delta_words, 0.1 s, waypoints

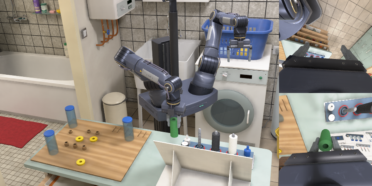R 103 906 1351, 0 100 0, 92 0 -38, 39. L 538 772 1796, -2 98 -20, 99 0 -12, 110. Base. Camera 1125, -4 47 88, 100 8 0

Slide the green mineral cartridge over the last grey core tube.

R right 51 up 18 away 11 tipright 1 close 9 L left 1 tipaway 0 B501499500
